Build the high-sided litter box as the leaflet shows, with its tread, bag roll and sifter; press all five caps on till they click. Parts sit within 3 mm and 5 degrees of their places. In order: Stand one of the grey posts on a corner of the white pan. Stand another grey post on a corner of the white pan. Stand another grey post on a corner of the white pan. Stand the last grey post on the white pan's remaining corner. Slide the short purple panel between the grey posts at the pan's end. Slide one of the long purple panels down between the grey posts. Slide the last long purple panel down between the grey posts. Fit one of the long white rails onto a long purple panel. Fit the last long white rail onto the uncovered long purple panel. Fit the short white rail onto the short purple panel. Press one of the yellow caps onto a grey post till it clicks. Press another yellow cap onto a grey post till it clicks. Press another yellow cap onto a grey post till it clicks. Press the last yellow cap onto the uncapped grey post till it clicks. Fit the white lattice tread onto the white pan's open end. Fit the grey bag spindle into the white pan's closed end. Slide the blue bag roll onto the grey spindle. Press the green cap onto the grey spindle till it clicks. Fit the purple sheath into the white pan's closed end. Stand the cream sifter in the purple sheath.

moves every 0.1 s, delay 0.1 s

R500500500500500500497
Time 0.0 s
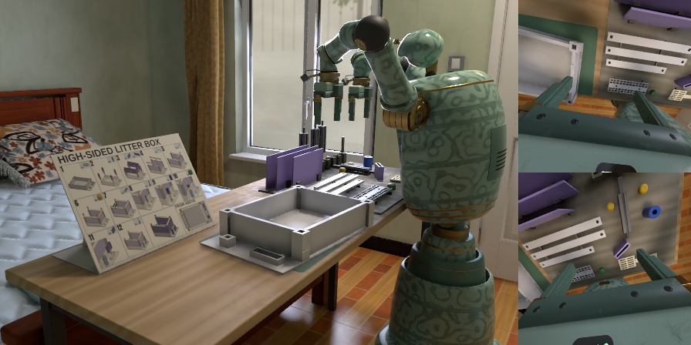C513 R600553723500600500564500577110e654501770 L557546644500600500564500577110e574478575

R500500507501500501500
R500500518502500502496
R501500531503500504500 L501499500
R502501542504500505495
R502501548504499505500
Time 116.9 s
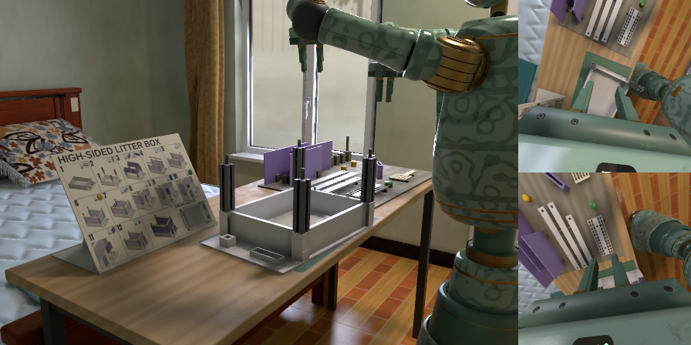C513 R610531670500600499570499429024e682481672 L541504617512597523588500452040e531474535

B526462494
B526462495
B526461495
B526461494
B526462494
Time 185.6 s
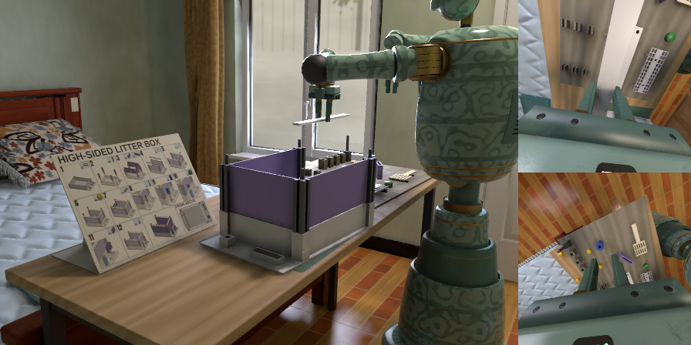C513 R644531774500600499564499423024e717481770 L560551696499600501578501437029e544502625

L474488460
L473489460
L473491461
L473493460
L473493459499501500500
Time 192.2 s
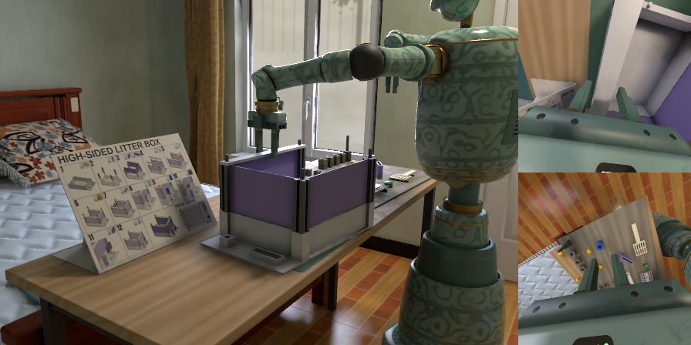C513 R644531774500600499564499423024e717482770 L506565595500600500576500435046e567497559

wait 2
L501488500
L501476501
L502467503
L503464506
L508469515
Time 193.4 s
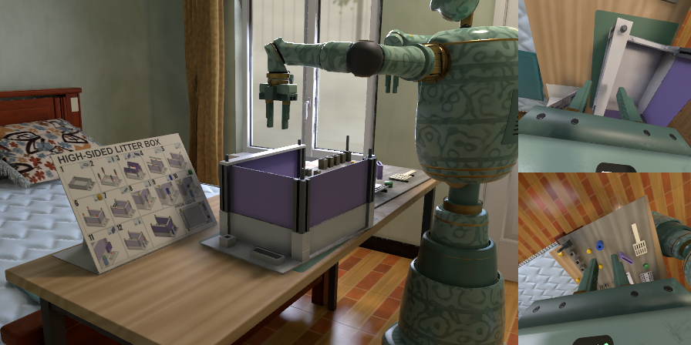C513 R644531774500600499564499423024e717482770 L514546610500600499576500435046e567495560

L523502543
L523502543
L521501542
L521501541
L522502540
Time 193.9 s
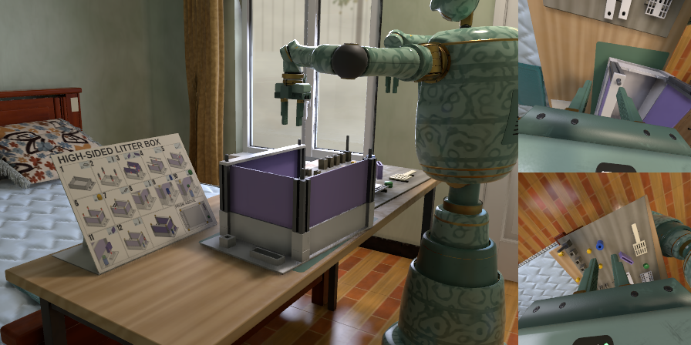C513 R644531774500600499564499423024e717481770 L527547633499600499576500435046e559496569

L524504540501499499500
L525507540e484504527
L526510539e485503530
L527514537
L527519533
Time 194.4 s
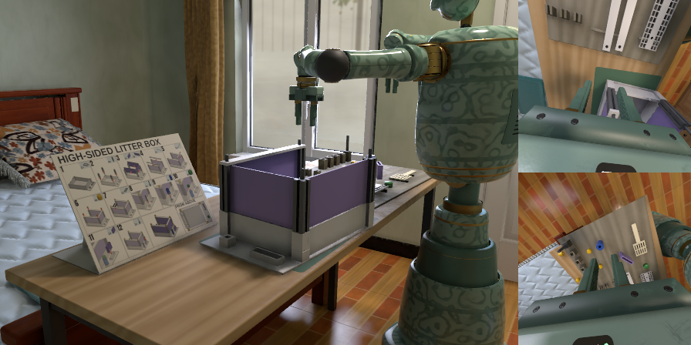C513 R644531774500600499564499423024e717481770 L540550655500600499577500436046e550499584

L526522534
L525523535500499500500
L524524534
L523524533
L524523532501500500500
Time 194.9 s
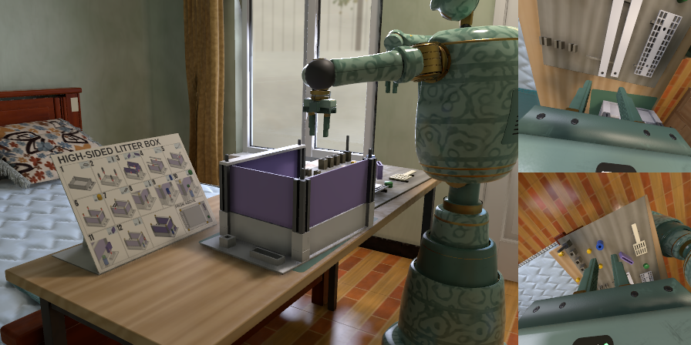C513 R644531774500600499564499423024e717481770 L555564676500600499578499437046e545506603

L524522530
L524524529
L522527527501500501497
L518534522
L513539518501500500500
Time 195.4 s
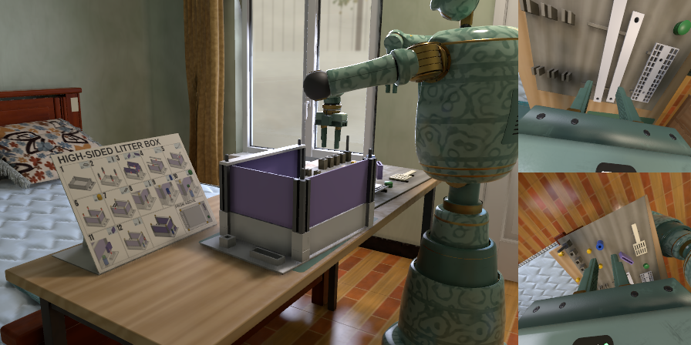C513 R644531774500600499564499423024e717481770 L568578692499600499578500437043e546515622

L510537513
L507532510501500500497
L506525507
L504518505
L501510502
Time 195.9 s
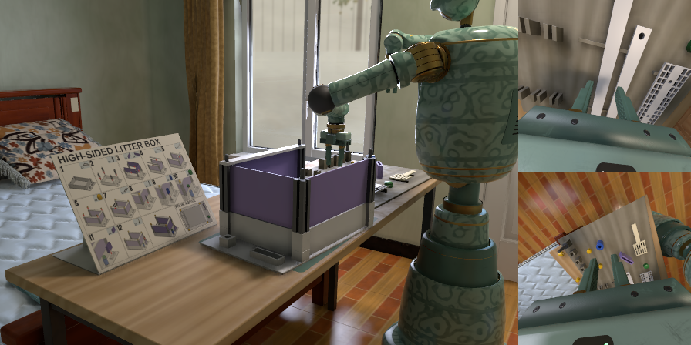C513 R644531774500600499564499423024e717481770 L573596698500600499578500437040e551526631

hold
hold
hold
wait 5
L501511499
L501522499
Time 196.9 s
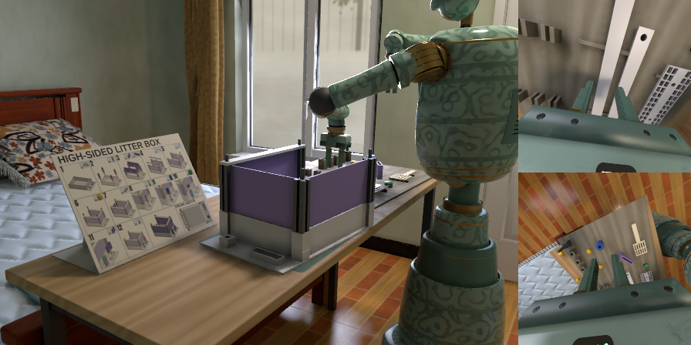C513 R644531774500600499564499423024e717481770 L573597699500600500578500437040e551528631

L501525498
L501524498501499500503
L501524499
L500523499500500500495
L500514499
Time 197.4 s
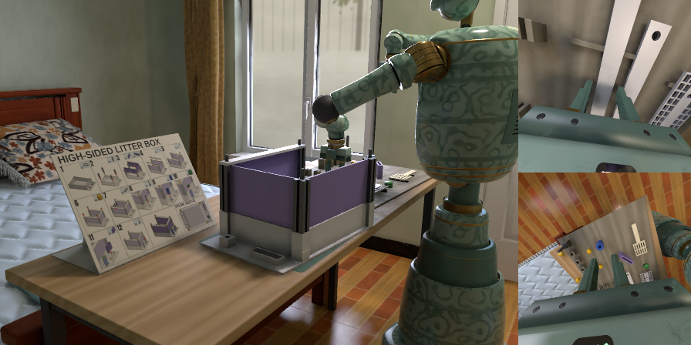C513 R644531774500600499564499423024e717481770 L574611698500600500578500438043e555534631

hold
hold
hold
hold
L500500500501500500462
hold
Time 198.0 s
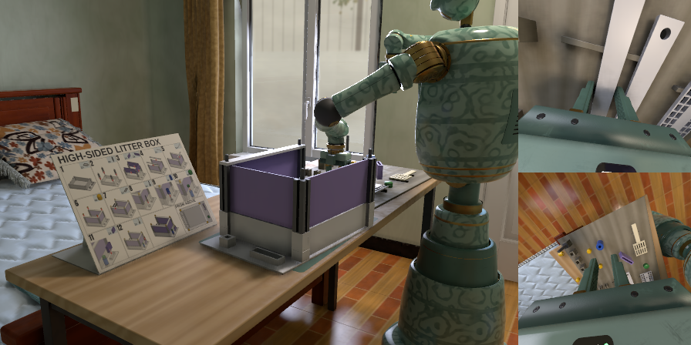C513 R644531774500600499564499423024e717481770 L574614698500600500578500438038e556536632

L500500500500500500500
hold
hold
hold
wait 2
L501488499e494492500
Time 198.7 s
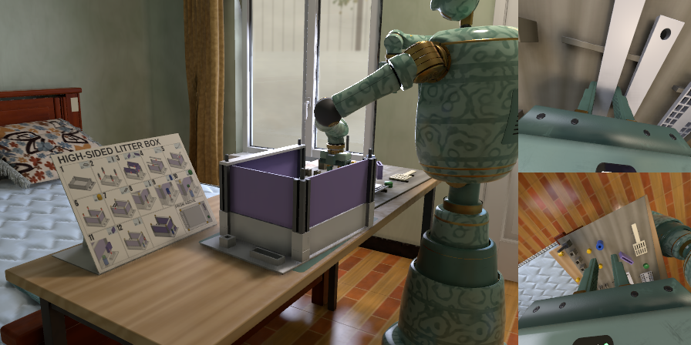C513 R644531774500600499564499423024e717481770 L574614698500600500578500438029e556536632

L501475499
L500462500
L500453500
L500450498
L500450497
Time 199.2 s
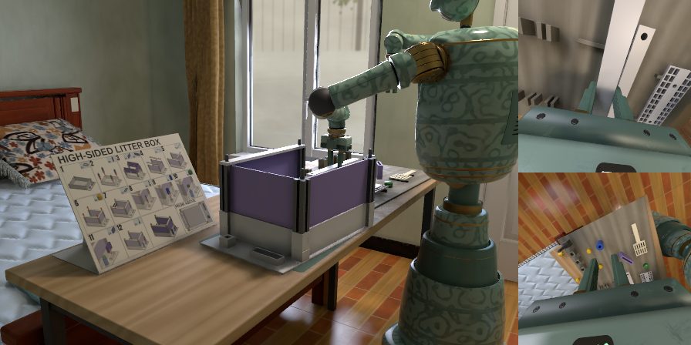C513 R644531774500600499564499423024e717482770 L574599698500600501578501438029e551528630

L499451498
L498451499
L498451499
L499451498
L499452495
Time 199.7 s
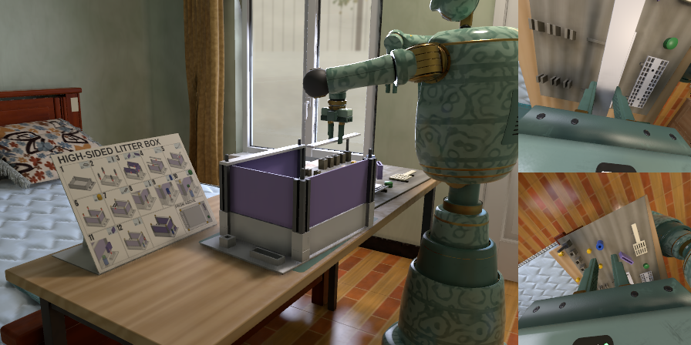C513 R644531774500600499564499423024e717482770 L573570697500600501578501438029e546513629

L498456490
L494465480
L488474471
L484483462
L481489456
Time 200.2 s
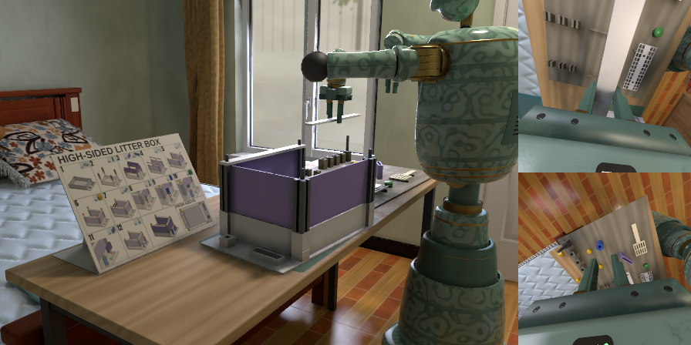C513 R644531774500600499564499423024e717482770 L569551687500600501578501438029e544500621

L482492453
L484494453
L483494453
L481494454
L480493453
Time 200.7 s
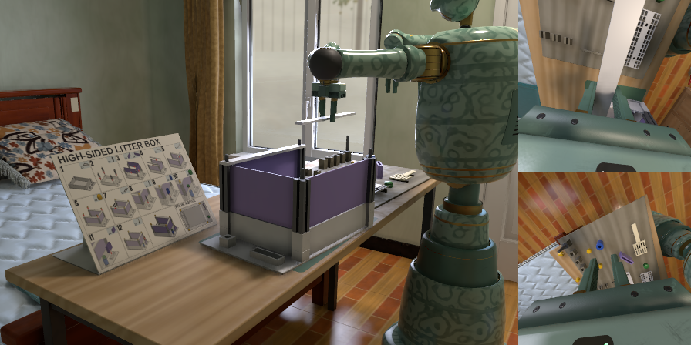C513 R644531774500600499564499423024e717482770 L559548662500600501578501438029e547498592

L480492453
L481492453
L482492455
L481494455
L482496454
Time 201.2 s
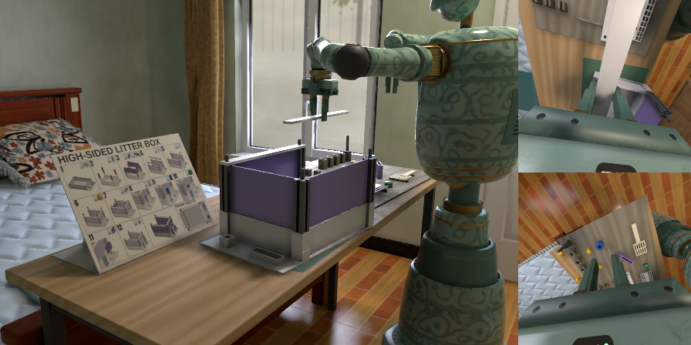C513 R644531774500600499564499423024e717482770 L548544637500600501578501437029e560496568

L486498452
L490499450e534502472
L493500450499501501500e535505474
L494502451e535505477
L495503451e535505480
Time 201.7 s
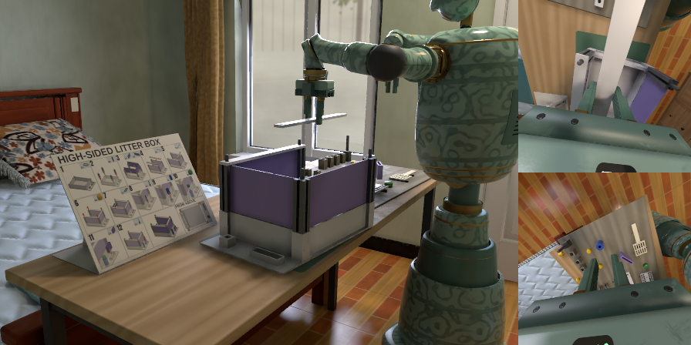C513 R644531774500600499564499423024e717482770 L541543610499600501577501437029e578497551

L497503452500501500500e533507484
L497503453e530509487
L496504452e527509490
L498505452499501500500e525510492
L501505452e526511493
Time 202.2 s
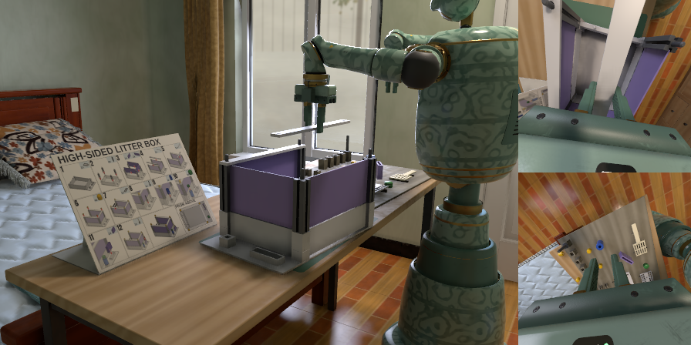C513 R644531774500600499564499423024e717482770 L539546584500600501577501436029e596501542

L503504452e523511495
L506504454e523512496
L515508462e526513497
L524513470e531515498
L525516478499501500500
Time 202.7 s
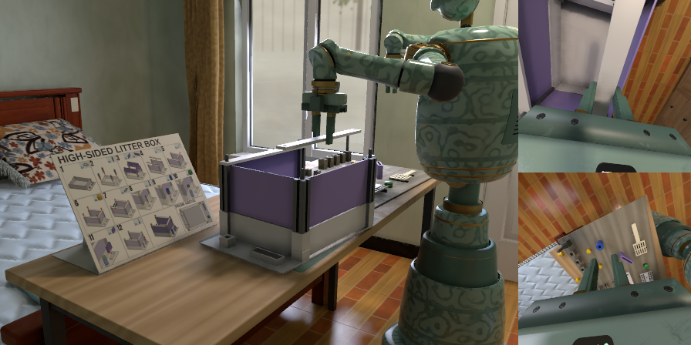C513 R644531774500600499564499423024e717481770 L544550560500600501576501435029e610508539

L523517484
L515514491e518507501
L509510497501499499500e513478496
L505508499e507442493
L502504498499500501500e503451496
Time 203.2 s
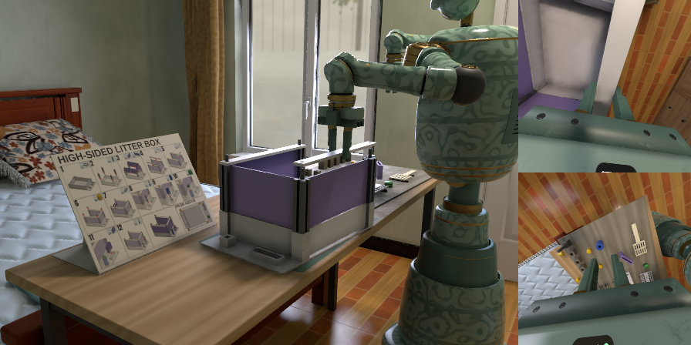C513 R644531774500600499564499423024e717481770 L553558554501600501576500435029e623510538

L500500498e501480500
hold
L500500500501500500500
hold
hold
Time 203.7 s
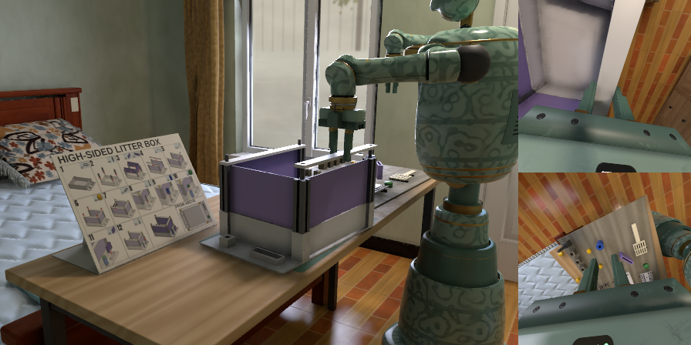C513 R644531774500600499564499423024e717481770 L553559554500600501576501435029e623497537

L500499500
hold
hold
L500500502
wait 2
L500500500
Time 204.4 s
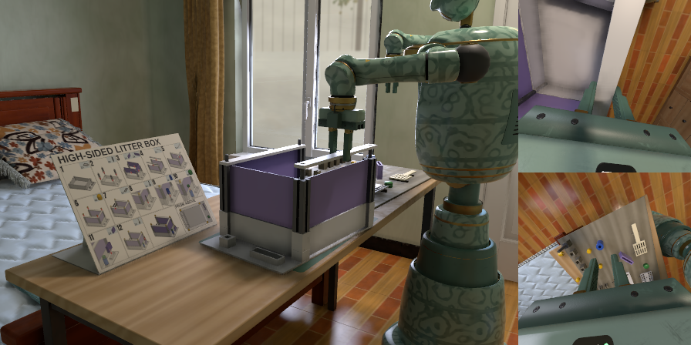C513 R644531774500600499564499423024e717482770 L553559554500600501576501435029e623497537

hold
L501501500
L501503500
L501504500
L500505500
L500505501
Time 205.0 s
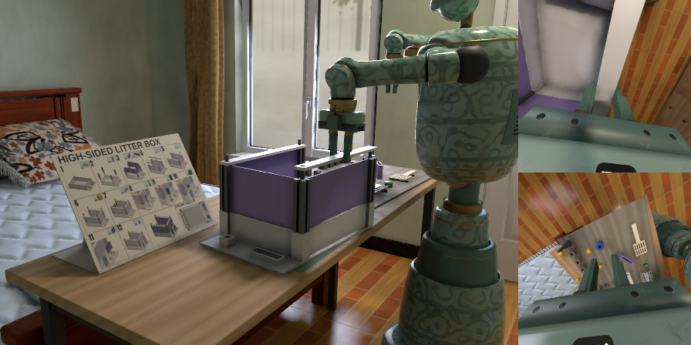C513 R644531774500600499564499423024e717482770 L553560554500600500576500435029e623498537

L500504501
L500504500
L501505500
L501505500
L500504500
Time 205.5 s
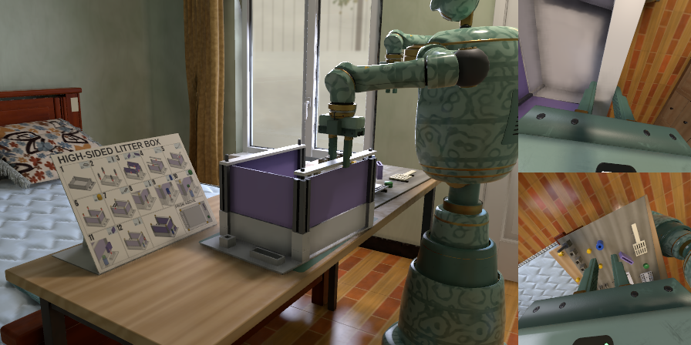C513 R644531774500600499564499423024e717482770 L553563555500600501576501435029e623499537

L500504500
L500505500
L500505499
L500505500
L500503500
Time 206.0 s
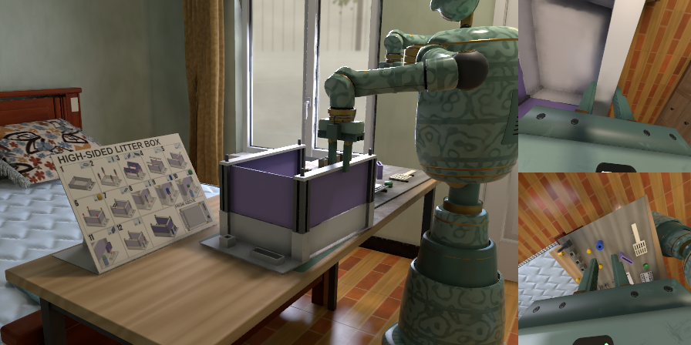C513 R644531774500600499564499423024e717482770 L553566554500600500576501434029e623501537

L500499500
hold
hold
hold
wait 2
L500500500500500500517
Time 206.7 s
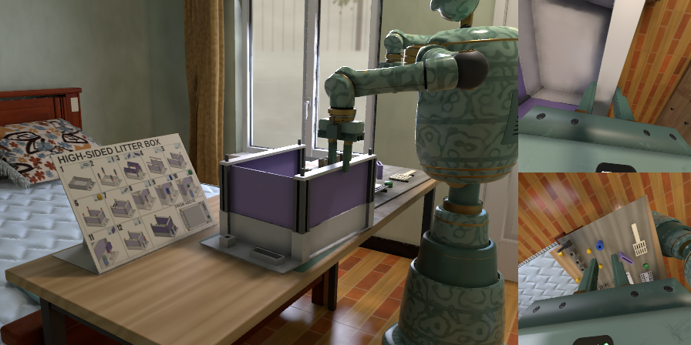C513 R644531774500600499564499423024e717482770 L553566555500600501576501435029e623501537

hold
hold
hold
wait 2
L501488500
L500476501
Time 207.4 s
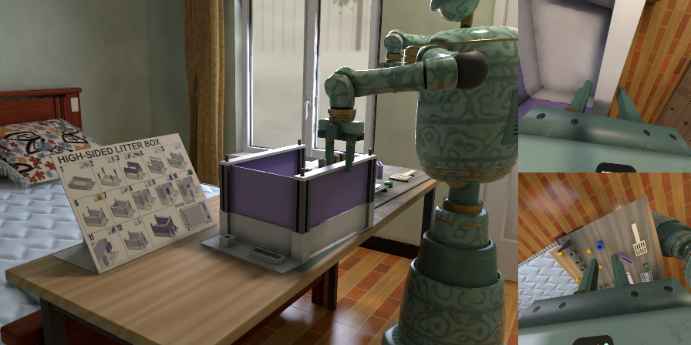C513 R644531774500600499564499423024e717482770 L553566555500600501576501435046e623501537

L498468505e497480500
L494466512e492479501
L489473522e483480502
L486481532e476483502
L485487540e470486503
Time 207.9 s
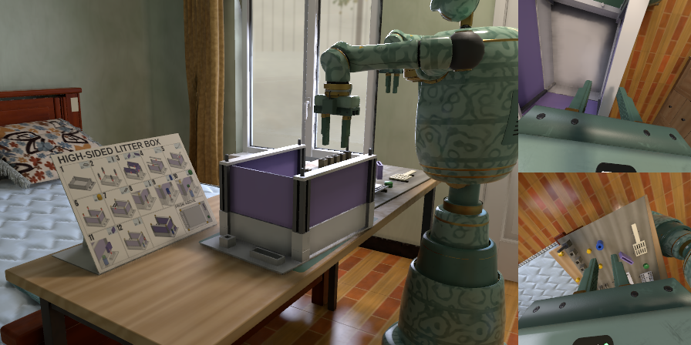C513 R644531774500600499564499423024e717482770 L549550562500600500576500435046e619490538

L486492544e467489505
L489495545e467492507
L491496546e467494509
L496498545e470496509
L502500545e471497510
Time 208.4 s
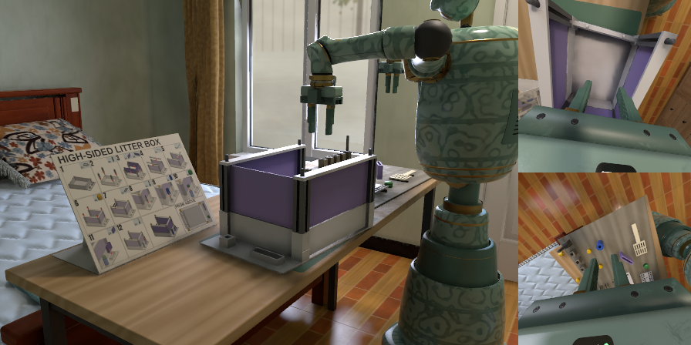C513 R644531774500600499564499423024e717481770 L543546584500600500576500435046e602484541

L507502547500499500500e470499511
L509505548
L509507548
L509506547501499500500
L510505548
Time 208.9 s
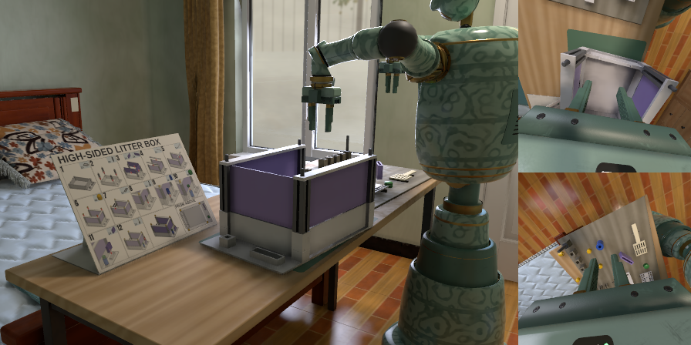C513 R644531774500600499564499423024e717481770 L547549613500600499576500435046e584484548

L511504548500499500500
L509503548
L508504549
L510508546
L514513543501499500500
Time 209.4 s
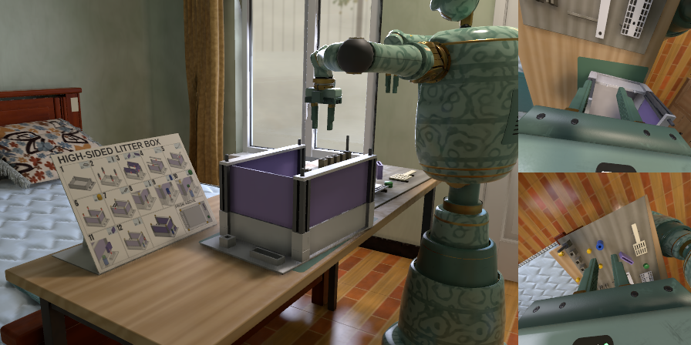C513 R644531774500600499564499423024e717481770 L552551639500600499577499436046e562493565

L517519539
L519524537e481525539
L520526536
L520525534
L521525533
